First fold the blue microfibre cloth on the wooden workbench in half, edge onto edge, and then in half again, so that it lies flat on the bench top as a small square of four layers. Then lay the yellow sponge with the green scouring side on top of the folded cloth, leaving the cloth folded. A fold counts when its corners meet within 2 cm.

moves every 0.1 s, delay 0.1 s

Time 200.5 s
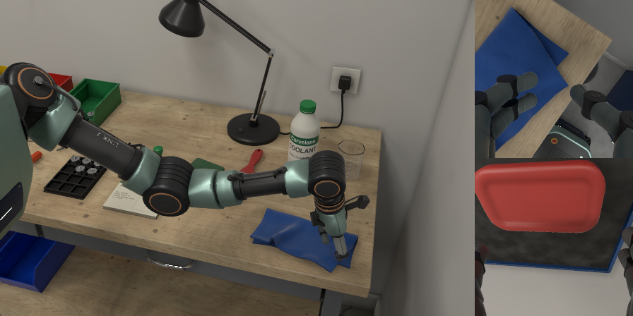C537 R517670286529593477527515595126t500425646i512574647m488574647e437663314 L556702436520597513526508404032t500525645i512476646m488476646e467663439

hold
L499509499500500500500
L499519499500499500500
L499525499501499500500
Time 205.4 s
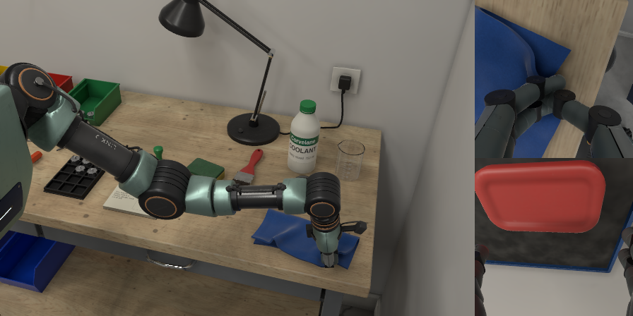C537 R517670286529593477527515595126t500425646i512574647m488574647e437663314 L555715438520597515494517402000t500494641i512503643m488501643e465666439

L501479507m500514492
L501480505m500514492
L500487502
L499493501
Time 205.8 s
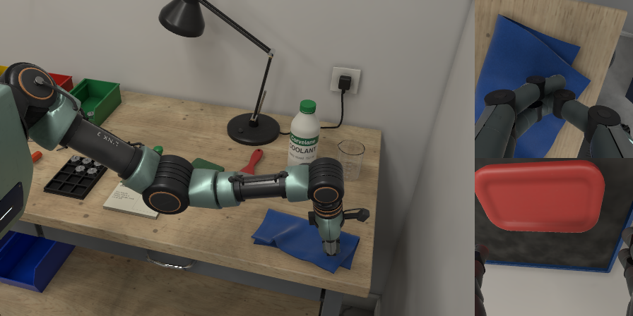C537 R517670286529593477527515595126t500425646i512574647m488574647e438663314 L556708441519597514493516401000t500493641i512503643m488501643e467664441

hold
Lt500512505i500493504m500492504
hold
Lm500493503
Lt500509503
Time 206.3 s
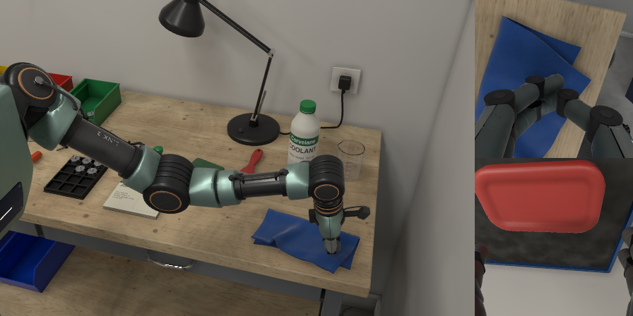C537 R517670286529593477527515595126t500425646i512574647m488574647e437663314 L556708441519597514493516401000t500497642i512501644m488499644e466664441

Lt500509503i500494503m500493503
Li500493503
Lt500508503i500494503m500493503
Lt500508502
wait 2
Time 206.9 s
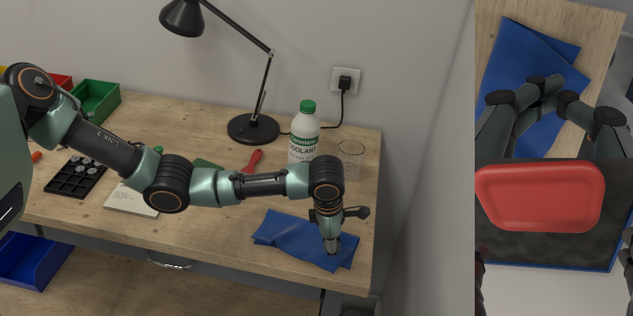C537 R517670286529593477527515595126t500425646i512574647m488574647e437663314 L556708441519597514493516401000t500499641i512503644m488500644e466664441

Lt500507502i500493503
L499498499500499500500t500507502i500492503
L500498498499492500500t500513503i500486504m500487504
L500497497498485499500t500523504i500477505m500478504
L501497496498481499500t500529503i500475504m500473504
L501496495499481499500t500529504i500476505m500474503
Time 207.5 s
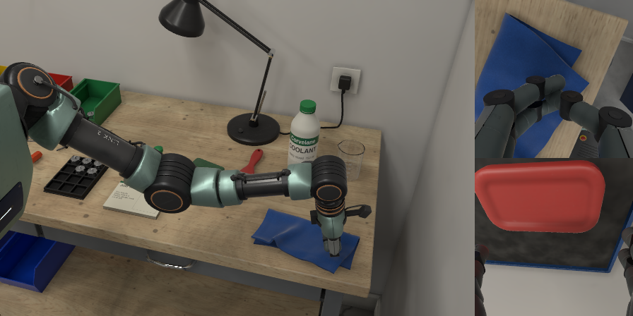C537 R517670286529593477527515595126t500425646i512574647m488574647e437663314 L557708440517597516511514402012t500516643i512489647m488484647e468662440

L501496495500481498500t500514501i500483502m500488501
L501497495500480498500t500504501i500491501m500496500
L502497496499480498500t500499501i500495500
L501497496499482498500i500499499m500501499
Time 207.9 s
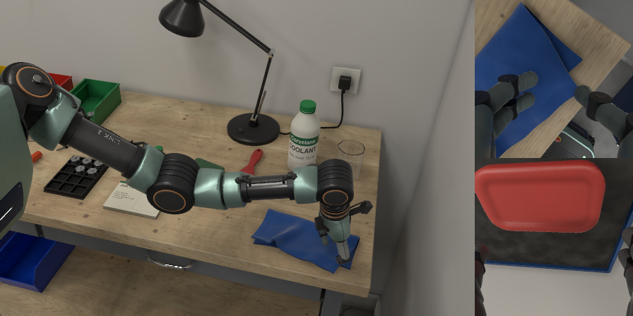C537 R517670286529593477527515595126t500425646i512574647m488574647e437663314 L558707438514597519536513407038t500529644i512474648m488473648e471659436

L500497497500489498500t500498500i500501499m500501499
L499498498500496499500m500501499
Lm500501500
Li500501500m500501500
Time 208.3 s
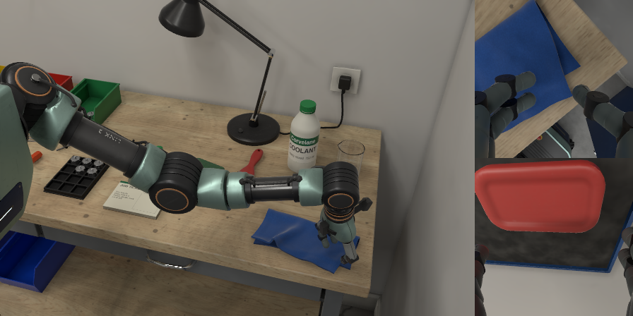C537 R517670286529593477527515595126t500425646i512574647m488574647e437663314 L558706437513597520548512413035t500527645i512474647m488475647e471658435

Lt500499501
hold
Lt500498501i500501500m500501500
Lt500499500i500501499
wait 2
L498511500
L498522500
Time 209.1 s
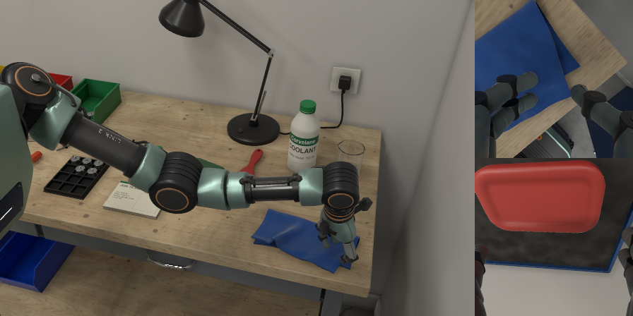C537 R517670286529593477527515595126t500425646i512574647m488574647e437663314 L558708437514597520548511413032t500525645i512476646m488476647e471658435

L498525500
L499517500501500500500
L498509500
hold
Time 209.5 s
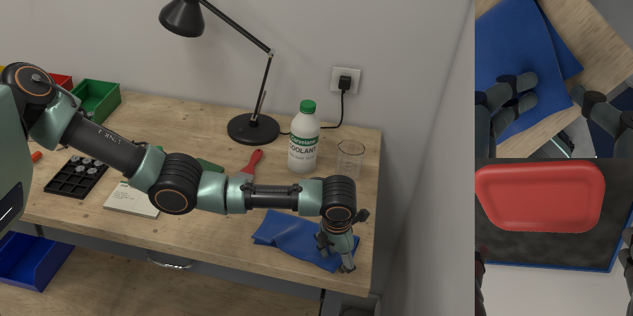C537 R517670286529593477527515595126t500425646i512574647m488574647e437663314 L559715437513597521548512413032t500525645i512476646m488476647e471658434

hold
L498502500
Lt500497501i500503501m500505500
L497502501500501500500t500496500i500504500
L496502502500503501500t500495500i500505500m500506500
